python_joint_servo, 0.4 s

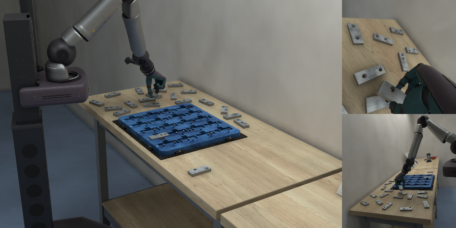R joints 0 48 26 114 -161 13 134, 485 219 57, -1 -2 -100, 78 63 -2, 13, tips 15 26 124, 16 65 125, 6 44 72, -10 41 64, -19 33 62. Torso joints 761. Base. Camera -7 -1902 810, 24 90 -37, 97 -26 0
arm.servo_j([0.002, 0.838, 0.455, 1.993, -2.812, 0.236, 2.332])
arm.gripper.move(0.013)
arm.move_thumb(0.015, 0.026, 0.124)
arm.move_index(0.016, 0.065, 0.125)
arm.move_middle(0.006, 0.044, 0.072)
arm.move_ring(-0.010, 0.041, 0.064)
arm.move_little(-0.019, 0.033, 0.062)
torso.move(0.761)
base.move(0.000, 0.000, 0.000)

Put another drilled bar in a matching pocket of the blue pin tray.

arm.servo_j([0.499, 0.965, 0.722, 1.937, -2.900, -0.205, 1.580])
arm.gripper.move(0.000)
arm.move_thumb(0.017, 0.048, 0.117)
arm.move_index(0.019, 0.043, 0.117)
arm.move_middle(0.006, 0.043, 0.072)
arm.move_little(-0.019, 0.034, 0.063)
